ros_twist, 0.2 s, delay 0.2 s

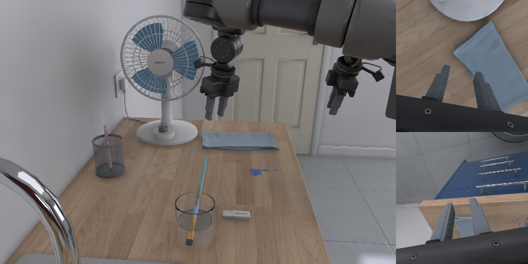R 385 -58 144, 26 -7 -96, -69 69 -24, 26. L 607 213 123, 21 0 -98, 2 -100 0, 40. Camera -188 933 507, 71 -59 -38, -63 -77 0

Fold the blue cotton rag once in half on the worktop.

finished: true
